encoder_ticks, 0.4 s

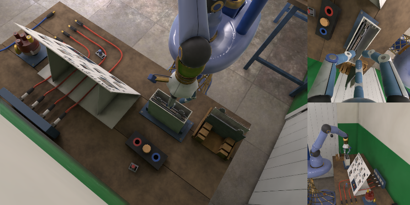R joints 38 28 67 115 -31 57 -136, 439 113 985, 1 1 -100, -100 0 -1, 20, tips 0 -18 147, 16 9 147, -16 9 147. Torso joints 530. Base. Camera 758 193 1629, -37 -19 -91, -58 81 7
2478,2363,2812,3352,1698,2696,501,20,0,-18,147,16,9,147,-16,9,147,530,0,0,2048

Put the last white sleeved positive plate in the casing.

2386,2353,2812,3352,1713,2706,585,21,0,-19,147,15,9,146,-16,9,147,530,0,0,2048
